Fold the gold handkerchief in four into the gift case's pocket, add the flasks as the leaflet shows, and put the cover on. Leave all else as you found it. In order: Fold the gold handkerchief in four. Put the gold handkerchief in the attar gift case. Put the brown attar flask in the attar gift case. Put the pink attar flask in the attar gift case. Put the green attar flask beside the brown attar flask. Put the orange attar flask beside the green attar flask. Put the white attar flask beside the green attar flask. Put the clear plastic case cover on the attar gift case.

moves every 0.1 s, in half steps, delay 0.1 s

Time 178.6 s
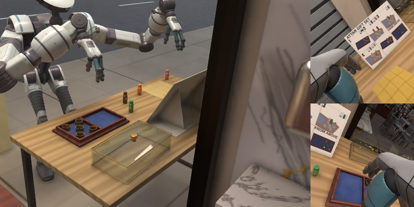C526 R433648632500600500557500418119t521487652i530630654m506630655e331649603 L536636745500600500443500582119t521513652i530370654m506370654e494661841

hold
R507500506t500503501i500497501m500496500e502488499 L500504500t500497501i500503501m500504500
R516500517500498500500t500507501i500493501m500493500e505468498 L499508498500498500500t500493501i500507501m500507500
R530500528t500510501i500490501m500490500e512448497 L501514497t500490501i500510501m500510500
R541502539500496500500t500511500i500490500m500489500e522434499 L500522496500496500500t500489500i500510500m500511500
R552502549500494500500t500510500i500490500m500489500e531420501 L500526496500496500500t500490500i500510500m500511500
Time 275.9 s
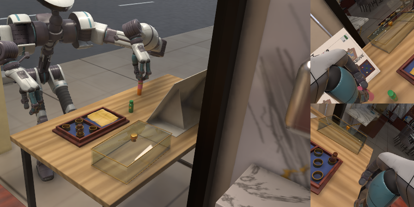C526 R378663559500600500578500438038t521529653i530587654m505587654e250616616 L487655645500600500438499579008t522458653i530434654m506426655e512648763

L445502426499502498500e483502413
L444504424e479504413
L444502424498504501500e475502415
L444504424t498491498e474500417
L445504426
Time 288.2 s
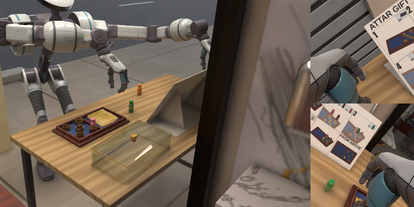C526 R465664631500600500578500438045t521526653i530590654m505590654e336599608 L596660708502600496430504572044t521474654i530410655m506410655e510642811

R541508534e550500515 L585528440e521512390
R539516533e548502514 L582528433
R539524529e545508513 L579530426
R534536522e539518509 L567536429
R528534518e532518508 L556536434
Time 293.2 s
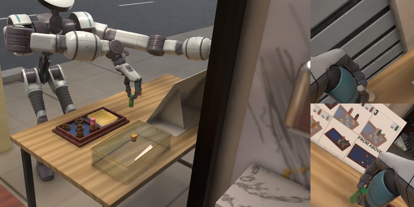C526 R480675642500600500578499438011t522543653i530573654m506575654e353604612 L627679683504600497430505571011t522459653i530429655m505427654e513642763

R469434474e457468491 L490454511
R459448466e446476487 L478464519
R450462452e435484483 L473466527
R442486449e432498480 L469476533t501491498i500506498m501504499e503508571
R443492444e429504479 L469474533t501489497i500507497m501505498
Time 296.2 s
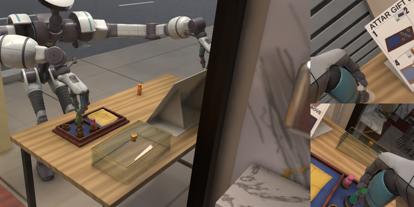C526 R424673582500600500578500438011t523543653i530573654m506574654e288612603 L588656714504600497430505571011t522459653i530429655m505427655e506636825

R502508499
R502510499
R502510499
R500512500
R500512500
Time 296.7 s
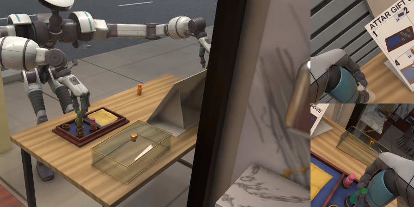C526 R424676581500600500578500438011t523543653i530573654m506574654e288613603 L588656714504600497430505571011t522459653i530429655m505427655e506636825

R500512500
R502512499
R500512500
R500510500
R500508500
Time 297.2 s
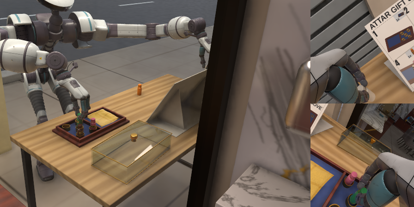C526 R425679581500600500578500438011t523543653i530573654m506574654e288614603 L588656714504600497430505571011t522459653i530429655m505427655e506636825

R500510500
R498512501
R498512501e500498500
R500512500
R502510499
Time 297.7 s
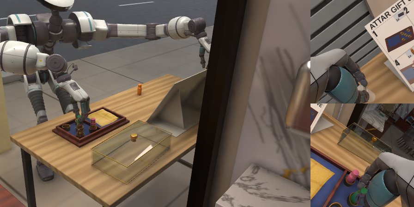C526 R424682582500600500578500438011t523543653i530573654m506574654e288615603 L588656714504600497430505571011t522459653i530429655m505427655e506637825

R502508499
R500508500 L500500500
R500510500
R500508500
R500500500
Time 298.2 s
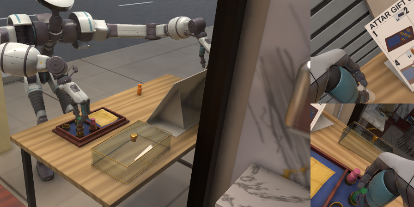C526 R425684581500600500578499438011t523543653i530573654m506574654e289616602 L588656715504600497430505571011t522459653i530429655m505427655e506637825

Rt500509498m500496498
hold
hold
hold
hold
Rt500508498i500496499
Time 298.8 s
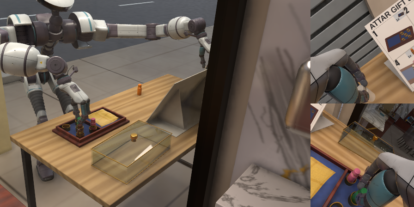C526 R425684581500600500578500438011t522542653i530573654m506574654e289616602 L588656714504600497430505571011t522459653i530429655m505427655e506637825

Rt500503499i500498499m500498499
Rt500499500i500501500m500501500
hold
Rt500499500i500501500m500501500 Lt500493498m501505497
Ri500501500m500501500
Rt500498500i500503500m500503500
Rt500493500i500507500m500507500
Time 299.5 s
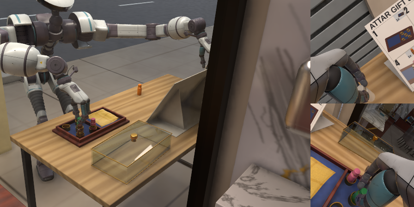C526 R425684581500600500578500438015t522540653i530575654m506576654e289616602 L588656714504600497430505571011t522460653i530429655m506428654e506637825

Rt500490500i500509500m500509500
Rt500493500m500506501
hold
hold
hold
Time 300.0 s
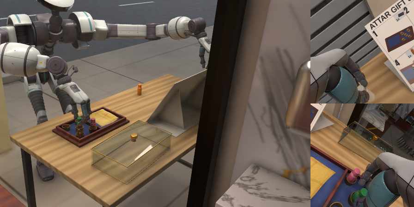C526 R425684581500600500578500438033t522531653i530584654m506585655e289616602 L588656714504600497430505571011t522460653i530429655m506428654e506637825

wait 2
Rt499500500
R501498502
hold
R500494500
R500484500
R500474500
R500464500
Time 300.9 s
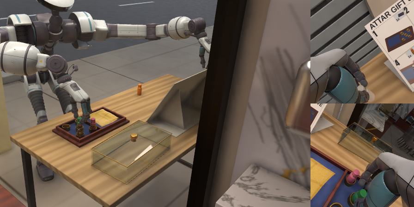C526 R425681582500600500578499438033t521531653i530584654m506585655e289615602 L588656714504600497430505571011t522460653i530429655m506428654e506637825

R500458500
R500458500
R500466500e497480503
R499478498
hold
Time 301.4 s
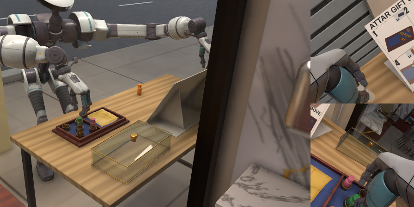C526 R425671581501600500578499438033t521531653i530584654m506585655e288611603 L588656714504600497430505571011t522460653i530429655m506428654e506636825

Lm500504498
hold
Rt500499500i500502501m500501500
R504492509t500495500i500505501m500505500
R512484521
R521476539i500503500
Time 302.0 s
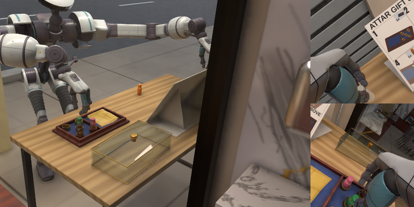C526 R425670583500600500578500438039t521529653i530587655m506588655e289610603 L588656714504600497430505571011t522460653i530429655m506428654e506636825

R529476555
R537482573e539478500
R543492588e548474500
R548498593500498500500
R550498594
